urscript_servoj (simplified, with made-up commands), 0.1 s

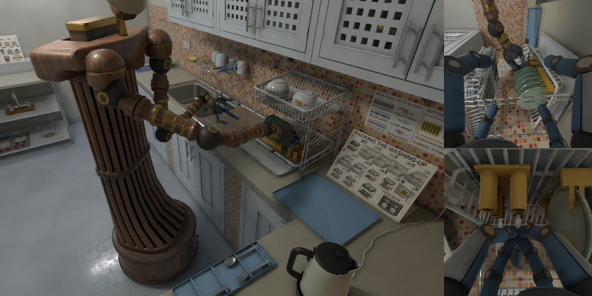R joints 3 68 -92 62 39 -24 -7, 892 282 137, 59 62 -53, -26 76 60, 8, tips 0 -14 179, 13 0 179, 0 14 179, -14 0 179. L joints 65 -11 -1 125 88 -99 -22, 472 405 210, 84 -54 -10, -44 -56 -70, 129, tips 0 74 179, 74 0 179, 0 -75 179, -74 0 179. Torso joints 404. Base. Camera 799 -1179 980, -20 82 -54, 97 24 0
right: servoj([0.0610, 1.1805, -1.6107, 1.0814, 0.6750, -0.4115, -0.1298])
right: rq_move(244)
right: set_thumb([0.000, -0.014, 0.179])
right: set_index([0.013, 0.000, 0.179])
right: set_middle([0.000, 0.014, 0.179])
right: set_ring([-0.014, 0.000, 0.179])
left: servoj([1.1409, -0.1949, -0.0179, 2.1738, 1.5280, -1.7255, -0.3887])
left: rq_move(86)
left: set_thumb([0.000, 0.074, 0.179])
left: set_index([0.074, 0.000, 0.179])
left: set_middle([0.000, -0.075, 0.179])
left: set_ring([-0.074, 0.000, 0.179])
set_torso([0.404])
set_base([0.000, 0.000, 0.0000])

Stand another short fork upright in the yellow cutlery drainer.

right: servoj([0.0641, 1.1786, -1.6098, 1.0861, 0.6710, -0.4134, -0.1285])
right: rq_move(245)
left: rq_move(85)
left: set_thumb([0.000, 0.075, 0.179])
left: set_index([0.075, 0.000, 0.179])
left: set_ring([-0.075, 0.000, 0.179])
set_base([0.000, 0.000, -0.0002])
